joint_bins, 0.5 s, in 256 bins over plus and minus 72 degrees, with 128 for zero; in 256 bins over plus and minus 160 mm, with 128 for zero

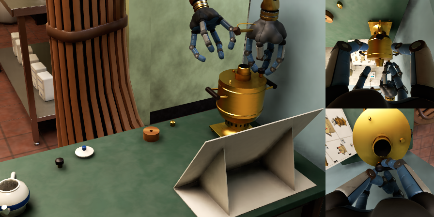R joints -40 40 32 60 -20 -95 -87, 742 49 274, 0 0 -100, -17 99 0, 0, tips 0 34 122, 20 0 181, 0 32 178, -22 1 181. L joints 4 -26 -13 121 12 -51 -69, 527 81 268, 66 -32 -68, -14 84 -53, 95, tips 0 57 179, 57 0 178, 0 -57 179, -57 0 179. Torso joints 622. Base. Camera 1418 -1290 908, -56 67 -48, 76 65 3

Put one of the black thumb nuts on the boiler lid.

125 129 134 128 124 129 164 0 128 128 128 128 128 128 128 128 128 128 128 128 128 128 128 128 128 128 128 124 128 128 128 128 128 128 128 128 128 128 128 128 128 128 128 128
